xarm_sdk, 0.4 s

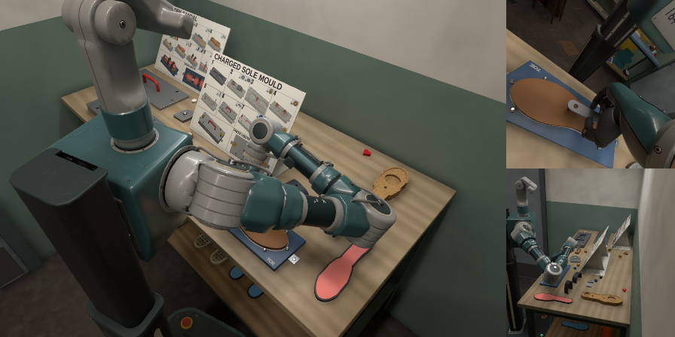R 271 -84 56, 2 0 -100, -95 33 -2, 9, tips 17 30 107, 18 62 109, 6 45 63, -10 43 56, -22 42 51. Base. Camera -270 -401 772, 65 34 -68, 46 -89 -1
arm.set_servo_cartesian([270.8, -84.2, 56.3, -179.1, 0.5, -109.0])
arm.set_gripper_position(79)
arm.move_thumb(16.9, 30.0, 106.8)
arm.move_index(17.7, 62.4, 108.6)
arm.move_middle(6.1, 45.4, 62.9)
arm.move_ring(-10.0, 42.5, 56.1)
arm.move_little(-21.7, 41.5, 51.3)
base.move(0.0, 0.0, 0.0)

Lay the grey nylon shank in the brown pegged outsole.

arm.set_servo_cartesian([270.1, -84.7, 41.9, -179.2, 0.3, -108.8])
arm.set_gripper_position(0)
arm.move_thumb(16.7, 35.5, 103.3)
arm.move_index(19.1, 54.8, 104.5)
arm.move_middle(6.1, 45.5, 63.0)
arm.move_ring(-10.3, 42.4, 56.2)
arm.move_little(-21.2, 41.0, 51.6)
base.move(0.0, 0.1, 0.0)
